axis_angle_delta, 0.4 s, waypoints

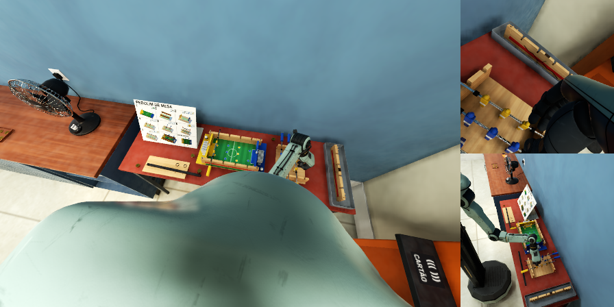R 587 -223 139, -3 18 -98, 15 -97 -19, 23, tips 19 35 149, 31 77 150, 8 77 150, -13 48 80. Base. Head 20 62. Camera 91 22 985, 44 16 -88, 34 -94 0

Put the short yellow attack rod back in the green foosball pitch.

position: 0.4 -3.7 -4.3; rotation: -0.86 -0.47 -0.19 0.6; gripper: 2.3; thumb: 0.0 0.0 0.0; index: 0.0 0.0 0.0; middle: 0.0 0.0 0.0; ring: 0.0 0.0 0.0
base: 0.0 0.0 0.0
